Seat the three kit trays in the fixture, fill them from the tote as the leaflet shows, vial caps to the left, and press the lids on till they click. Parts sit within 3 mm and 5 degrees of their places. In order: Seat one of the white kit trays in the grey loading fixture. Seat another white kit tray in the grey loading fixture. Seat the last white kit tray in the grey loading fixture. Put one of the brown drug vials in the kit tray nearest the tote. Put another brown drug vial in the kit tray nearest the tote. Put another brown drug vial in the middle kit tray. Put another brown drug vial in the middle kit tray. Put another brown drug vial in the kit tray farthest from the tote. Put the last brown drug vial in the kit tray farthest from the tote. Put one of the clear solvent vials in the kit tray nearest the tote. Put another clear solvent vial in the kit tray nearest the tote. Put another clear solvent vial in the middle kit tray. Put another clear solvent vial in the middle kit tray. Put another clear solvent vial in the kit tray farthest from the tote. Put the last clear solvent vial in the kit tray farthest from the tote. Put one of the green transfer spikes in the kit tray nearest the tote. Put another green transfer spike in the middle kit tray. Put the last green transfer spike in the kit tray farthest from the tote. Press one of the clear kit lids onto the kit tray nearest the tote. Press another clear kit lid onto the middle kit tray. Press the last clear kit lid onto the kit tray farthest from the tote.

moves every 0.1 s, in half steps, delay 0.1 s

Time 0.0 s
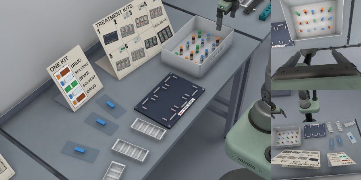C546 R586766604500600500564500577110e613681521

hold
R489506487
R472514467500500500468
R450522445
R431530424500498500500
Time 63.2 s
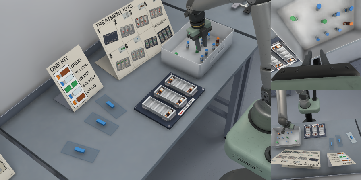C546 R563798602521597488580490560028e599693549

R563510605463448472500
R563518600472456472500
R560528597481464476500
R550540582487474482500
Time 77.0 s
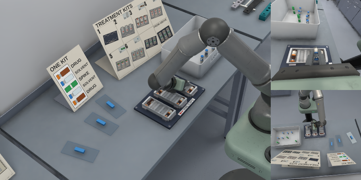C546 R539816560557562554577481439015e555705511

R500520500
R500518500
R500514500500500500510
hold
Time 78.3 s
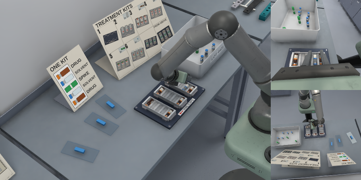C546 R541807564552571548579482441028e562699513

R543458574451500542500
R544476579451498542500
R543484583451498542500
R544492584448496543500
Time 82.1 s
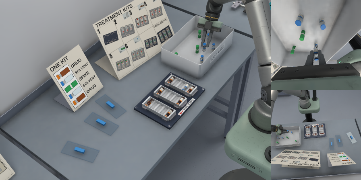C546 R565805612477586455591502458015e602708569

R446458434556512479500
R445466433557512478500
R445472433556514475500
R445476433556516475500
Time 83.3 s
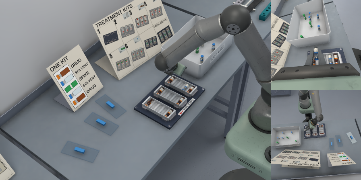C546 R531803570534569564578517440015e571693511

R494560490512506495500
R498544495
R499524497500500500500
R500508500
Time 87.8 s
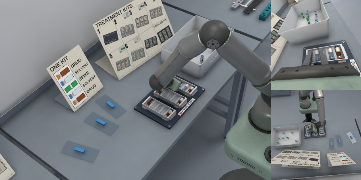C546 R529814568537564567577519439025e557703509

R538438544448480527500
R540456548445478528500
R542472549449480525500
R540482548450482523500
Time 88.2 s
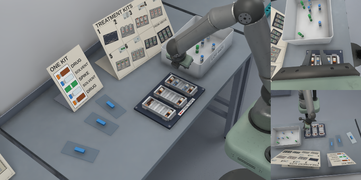C546 R537800577515589544583513446028e586687518

R541492551450482523500
R545498553448480522500
R545502553444480521500
R546506555440482521500
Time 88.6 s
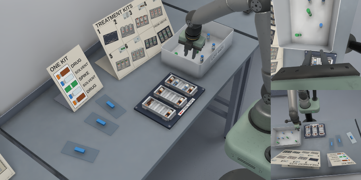C546 R547798588495600508588508453028e598685529

R547514556438482520500
R550522555438482520500
R548534550444484516500e516588634
R542550544454488510500
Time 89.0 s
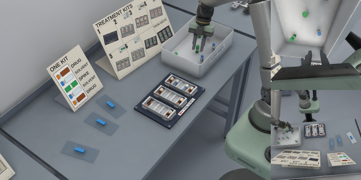C546 R557800600482591462593503463028e600697555

R533558533469494507500
R517552515485496503500
R507534504
R500516500
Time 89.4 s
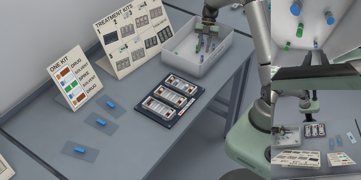C546 R564811608480577440595500468028e602713574

R500504500
hold
hold
hold
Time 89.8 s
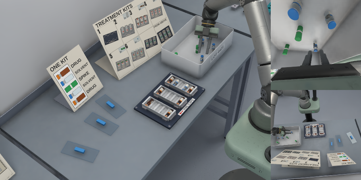C546 R564813608480578440595500469028e602714575

hold
hold
hold
R500504500
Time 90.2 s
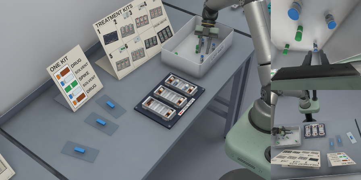C546 R564813608480578440595500469028e602714575

R500514500
R500526500
R498532499
R498532499
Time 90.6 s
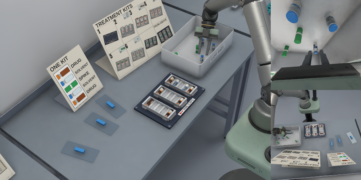C546 R564816608480578440595500469028e601715576

R500522500
R502514501
hold
hold
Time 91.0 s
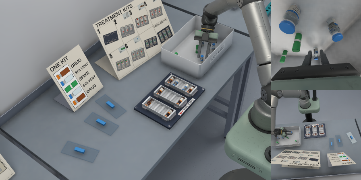C546 R564821608480578440595500469028e601718578

R500500500500500500483
hold
hold
hold
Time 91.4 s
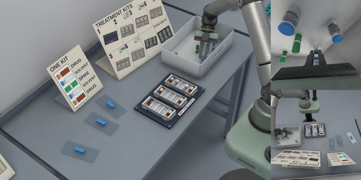C546 R564821608480578440595500469015e601718578

hold
hold
hold
hold
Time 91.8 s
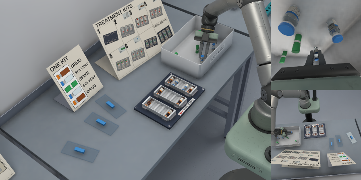C546 R564821608480578440595500469014e601718578

hold
hold
hold
hold
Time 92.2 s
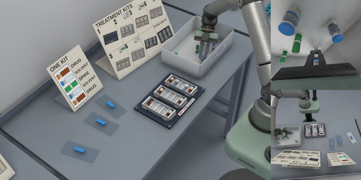C546 R564821608480578440595500469014e601718578

hold
hold
hold
hold
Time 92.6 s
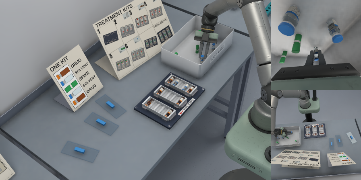C546 R564821608480578440595500469014e601718578

hold
hold
hold
hold
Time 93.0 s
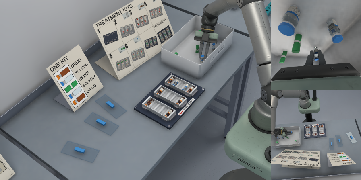C546 R564821608480578440595500469014e601718578

hold
hold
hold
hold
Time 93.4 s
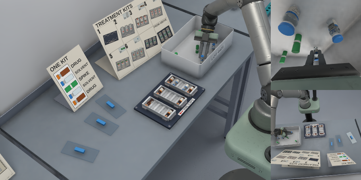C546 R564821608480578440595500469014e601718578

hold
hold
R498472499
R497440496504502497500
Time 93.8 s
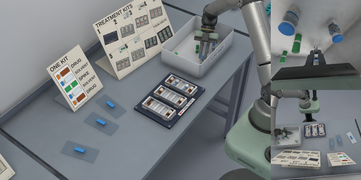C546 R564821608480578440595500469014e601718578

R489410483518504491500
R480398465532508483500
R471412447547510475500
R463440436554510469500
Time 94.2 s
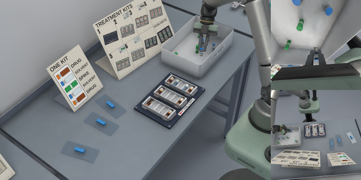C546 R562804604484586452594498465014e600703563

R456462428557510464500
R453476421555510463500
R452488419555508463500
R450498418554508461500
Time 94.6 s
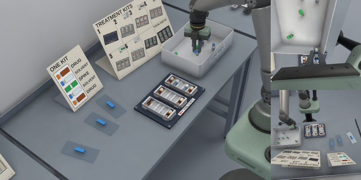C546 R553794588505600492589492456014e596687533

R449506420552508460500
R449512420552506460500
R449516420552506457500e402536472
R447520416549504458500
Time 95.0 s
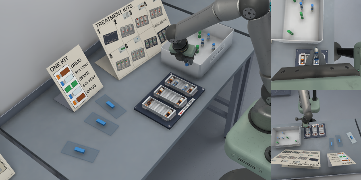C546 R542795570535589530583485447015e585687520

R442534411541502465500
R444546408529502474500
R456558423514502487500
R469562446
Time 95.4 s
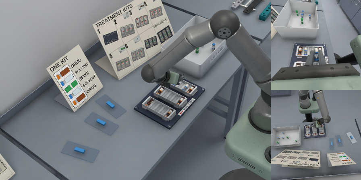C546 R530802551556564553578481440015e560700512

R483554471
R492544489500500500500
R499524497
hold
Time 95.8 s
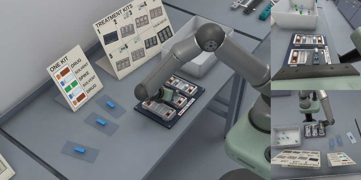C546 R525814543558562554577481439015e551709509

hold
hold
hold
hold
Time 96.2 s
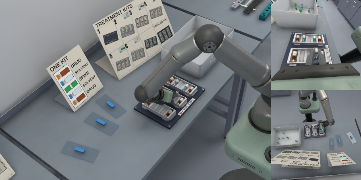C546 R525815543557562554577481439015e550710509

hold
hold
hold
R500506500
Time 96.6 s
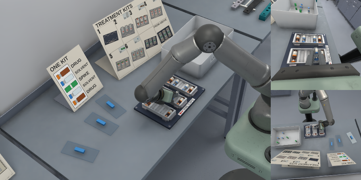C546 R525815543558562554577481439015e550709509

R500514500
R500520500
R500522500
R500518500
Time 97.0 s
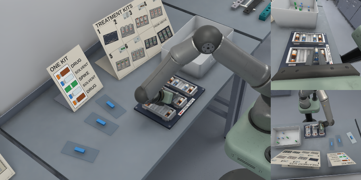C546 R525817543558562554577481439015e549711509

R500512500500500500510
R500506500
hold
hold
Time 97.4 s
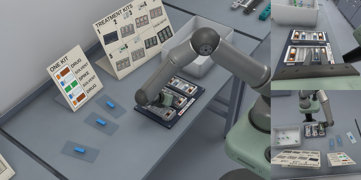C546 R525820543558562554577481439025e547713509

hold
hold
hold
hold
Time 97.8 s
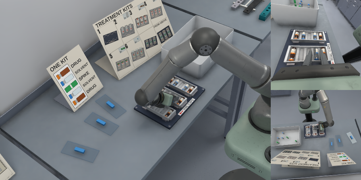C546 R525820543558562554577481439025e547713509

hold
hold
hold
hold
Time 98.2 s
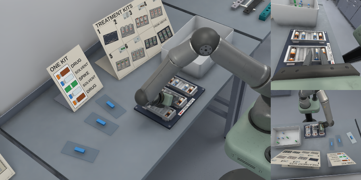C546 R525820543558562554577481439025e547713509

hold
hold
hold
hold
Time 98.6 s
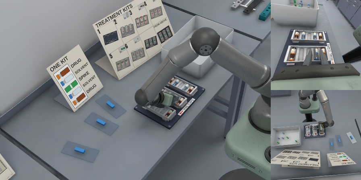C546 R525820543558562554577481439025e547713509

hold
hold
hold
hold
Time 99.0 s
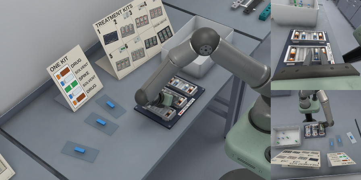C546 R525820543558562554577481439025e547713509

hold
hold
hold
hold
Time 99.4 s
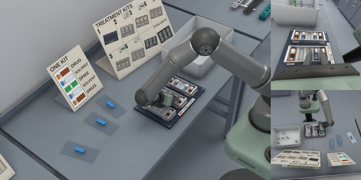C546 R525820543558562554577481439025e547713509

hold
hold
hold
hold
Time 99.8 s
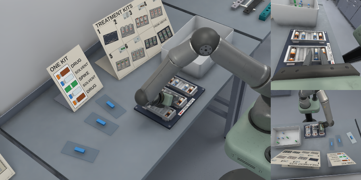C546 R525820543558562554577481439025e547713509

hold
hold
hold
R501474503
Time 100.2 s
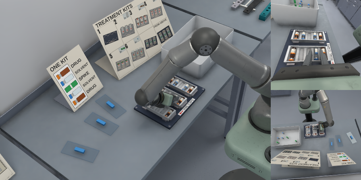C546 R525820543558562554577481439025e547713509

R505444507496498503503e536460509
R519422528491494509500e569432520
R533416553484488514500e597418526
R547430574473480522500
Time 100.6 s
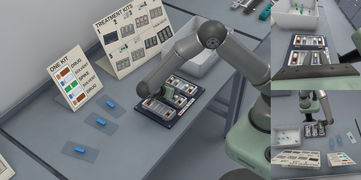C546 R527810546554565553579481442028e556704511

R556452588463474528500
R561472595456472529500
R561486595452470527500
R558494593452468523500
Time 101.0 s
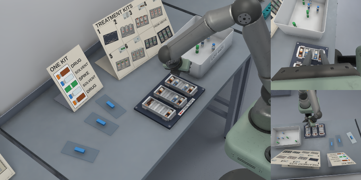C546 R539798564531586540591485461028e584687518

R555498589451468520500
R554500591450468514500
R556502592449466512500
R558504593446466508500
